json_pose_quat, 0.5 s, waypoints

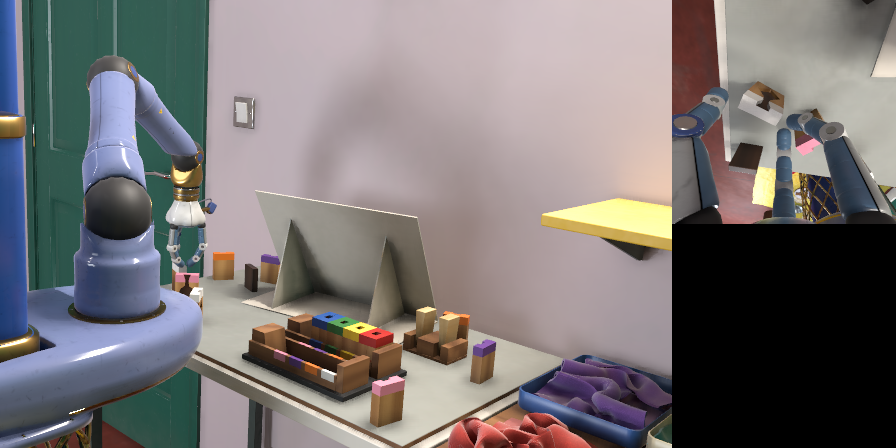R 458 347 97, 1 3 -100, -33 -94 -3, 50, tips 0 -75 147, 10 6 147, -10 6 146. Base. Camera -635 -1109 574, 73 65 -20, 68 -74 6
{"arm": {"position": [0.458, 0.347, 0.097], "rotation": [0.016, -0.985, 0.169, -0.003], "gripper": 0.050, "thumb": [0.000, -0.075, 0.147], "index": [0.010, 0.006, 0.147], "middle": [-0.010, 0.006, 0.146]}, "base": [0.000, 0.000, 0.000]}

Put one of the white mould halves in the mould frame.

{"arm": {"position": [0.458, 0.349, 0.079], "rotation": [0.018, -0.985, 0.169, 0.000], "index": [0.011, 0.007, 0.147]}}
